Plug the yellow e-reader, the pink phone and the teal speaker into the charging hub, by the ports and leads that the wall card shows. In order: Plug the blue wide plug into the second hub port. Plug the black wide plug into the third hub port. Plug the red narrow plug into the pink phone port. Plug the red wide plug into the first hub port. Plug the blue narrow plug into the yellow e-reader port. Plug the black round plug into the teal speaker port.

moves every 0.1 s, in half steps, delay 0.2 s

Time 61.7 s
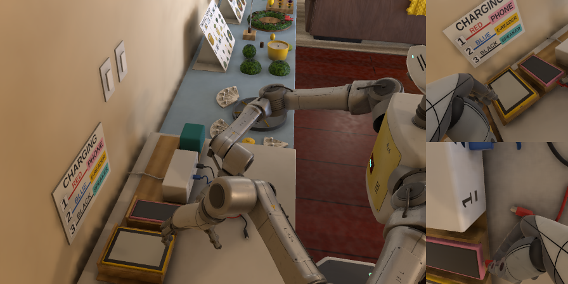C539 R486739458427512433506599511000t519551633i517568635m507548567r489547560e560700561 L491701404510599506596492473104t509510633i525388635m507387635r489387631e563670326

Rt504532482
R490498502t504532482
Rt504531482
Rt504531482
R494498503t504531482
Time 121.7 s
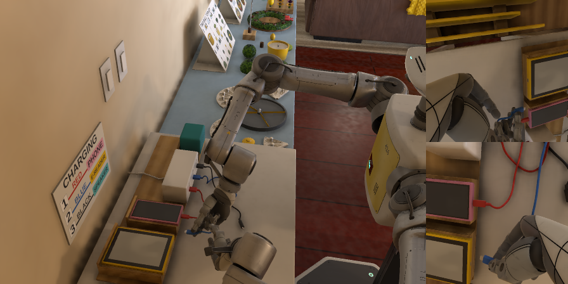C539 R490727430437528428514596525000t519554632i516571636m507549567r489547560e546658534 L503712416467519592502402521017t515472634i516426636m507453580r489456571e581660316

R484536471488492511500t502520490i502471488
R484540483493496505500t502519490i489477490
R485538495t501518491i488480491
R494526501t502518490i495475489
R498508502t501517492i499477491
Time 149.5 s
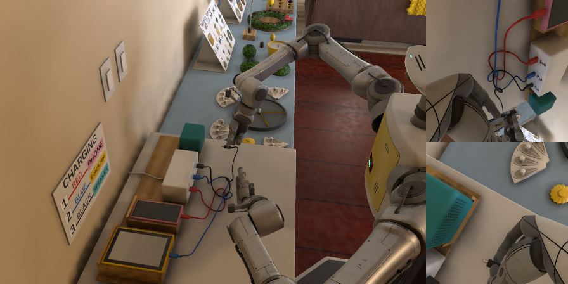C539 R517737537463555425501581559000t518541622i519561623m507549567r489547560e603662607 L525715476484476596505403476017t515472634i516426636m507453580r489456571e548682341

R459516518 L506508511511504502500e523584504
R462516514 L502502502506502501500
R475514507
R489508504500500502500t503521489i504481489
Rt503516493i503486493r500500499
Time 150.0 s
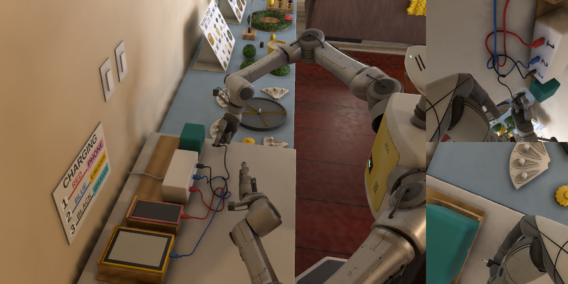C539 R506741543458555427511582555000t518541622i519561623m507549567r489547560e598667604 L528717484489466593504406466017t515472634i516426636m507453580r489456571e549698345

Rt502510496i502492496m500500499
hold
Ri500491496
Rm500500501
R502496498 L504498499
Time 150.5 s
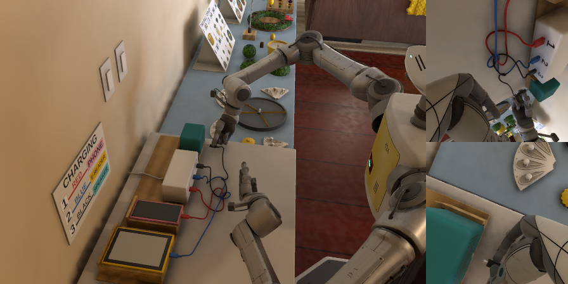C539 R505742544458554427511582556000t518541622i520562623m507549567r489547560e597668604 L528717484489466593504406466017t515472634i516426636m507453580r489456571e549699345

hold
hold
hold
R498498500 L502498500
R493496503
R489494504500500498500
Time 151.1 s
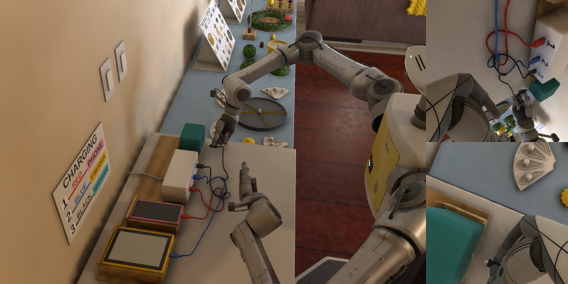C539 R505742544458554428511582556000t518541622i519562623m507549568r489547559e597668604 L528717484489466593504406466017t515472634i516426636m507453580r489456571e549699345

R489492504
R490494502
R492496502
R492498500
R492498500
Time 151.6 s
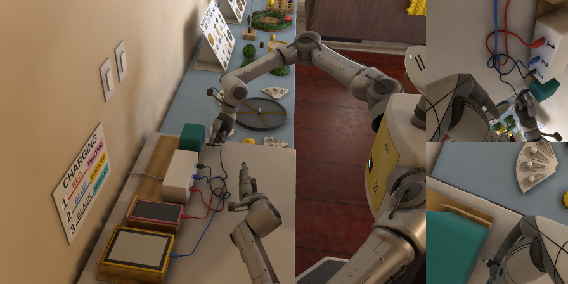C539 R502741545458555427511582555000t518541622i519562623m507549568r489547559e595668603 L528717484489466593504406466017t515472634i516426636m507453580r489456571e549699345

R494498499
R494498501
hold
Rt502513494i502489494r500500501
Rt503515493i503486493
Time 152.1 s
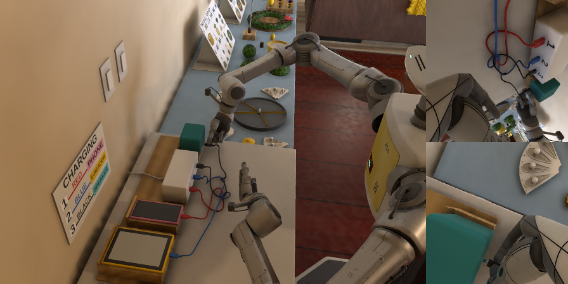C539 R500741545458555427511582555000t518541622i519562623m507549568r489547559e594669602 L528717484489466593504406466017t515472634i516426636m507453580r489456571e549699345

Rt503517491i503484491
Rt503520490i504482489
Rt503521489i502479487
Rt504522488i501478486
Rt504523488i504479487
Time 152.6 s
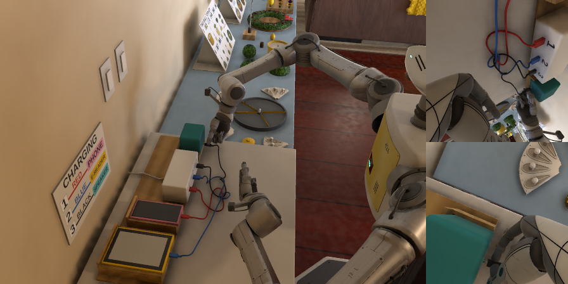C539 R500741546458555427512582555000t518542622i523562624m507549568r489547560e594669602 L528717484489466593504406466017t515472634i516426636m507453580r489456571e549699345

R500498500t503517491i503484491m500500499r500500499
R496498501t503512495i502489495m500501498r500501498
R492496500i500488494m500500499r500500499
R487494498t503514494i499486492
R487496498t503517492i502484491m500500501
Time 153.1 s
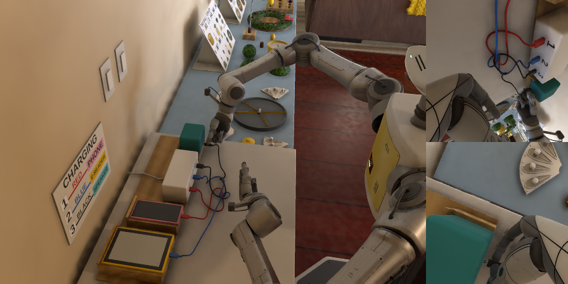C539 R500741546458555427512582555000t518542622i523562624m507549567r489547559e593669602 L528717484489466593504406466017t515472634i516426636m507453580r489456571e549699345

R486498501t504520490i504482490m500500501r500500501
R482498501t504522489i504480488
Rt504523488i503479487
Rt504523488
Rt504523488
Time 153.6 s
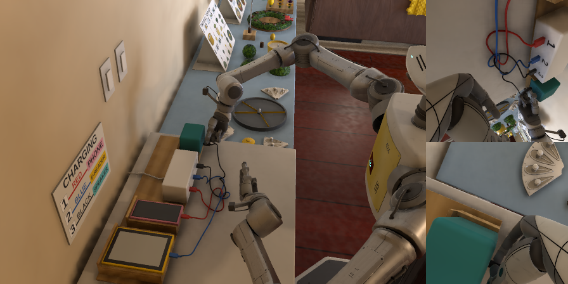C539 R498741546458555427512582555000t518541622i519561623m507549567r489547560e592670601 L529717484489466593504406466017t515472634i516426636m507453580r489456571e549699345

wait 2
R496496499
R500496498
R502498500
R504498499
hold
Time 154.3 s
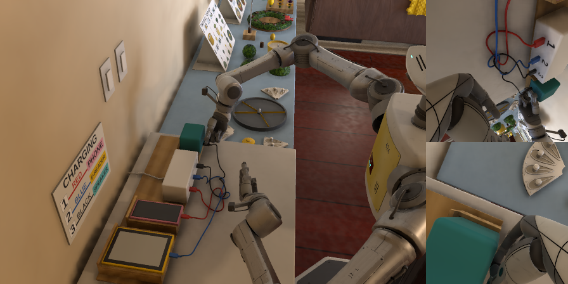C539 R497741546458555428512582555000t518541622i520562623m507549567r489547560e592670601 L528717484489466593504406466017t515472634i516426636m507453580r489456571e549699345

R504498497500500500500
hold
Rt504521489i503481489
Rt503516493i502486493r500500499
Rt503510495i501492496m500500499
Rt501505498i500496498 L504494499496500501500
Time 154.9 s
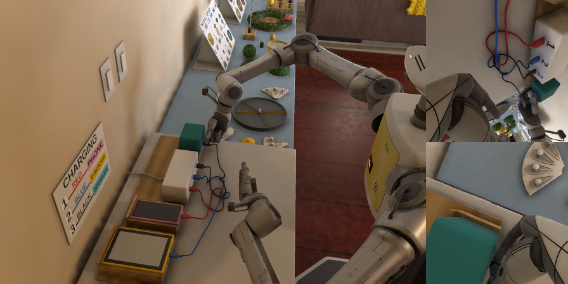C539 R498741546458555428512582555000t518541622i520561623m507549567r489547560e592669602 L528717484489466593504406466017t515472634i516426636m507453580r489456571e549699345

Rt500501500i499500500m500500501r500500501 L502486491490496500500
Rt500499500m500500501r500500501 L494478469485492499500
Ri501500500 L483474444481490498500
R504494501t500499500i501501500 L477478425479492498500e539446448
R510488508t500499500i500502500 L475476411480494500500e563486429
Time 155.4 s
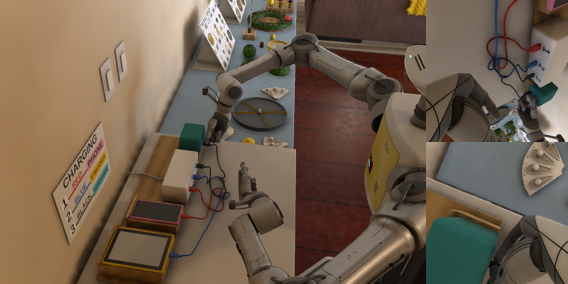C539 R498741546458555427512583555000t518540623i519562623m507549567r489547560e592669602 L527715480485472595505404473017t515472634i516426636m507453580r489456571e544680346

R515482515t499495500i499505500 L472478399481494498500e573502427
R523476524t499491500i499508500m500499505r500498505 L467478394482492500500e574494431
R530470531t498489500i498510500m500499506 L465482395484492499500e575490436
R537460535t499491500m500500506r500499506e538472519 L465482395484492499500e572480449
R546454536m499500506r500499506 L467484394484494499500e566472454
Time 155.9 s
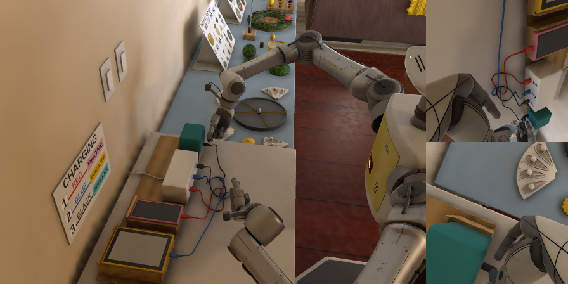C539 R501737550458555428512582555009t517533622i519569623m507548570r489546563e596668604 L518710456478490597505401490017t515472634i516426636m507453580r489456571e559671329

R554444534m499499506r500499505 L466482397484494499500e558464464
R557446530m500499505r500499504 L465484403485494499500
R556448526r500499502 L466486411484492499500
R551454519 L470490420484492499500
R549458511 L474490432482492501500
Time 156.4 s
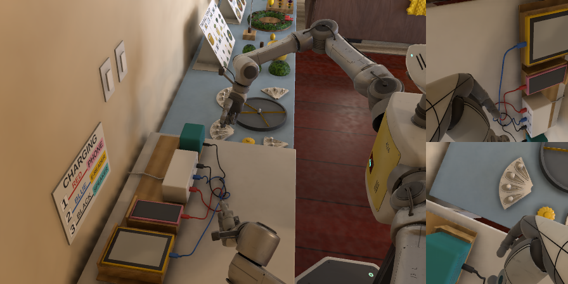C539 R514725558458555428512582556018t516526622i517575623m507547579r489544571e610658609 L509707430473504596503400505017t515472634i516426636m507453580r489456571e576662318

R537470503 L482494449484492499500
R520484500 L490496469484492499500
L495498487488494500500
hold
hold
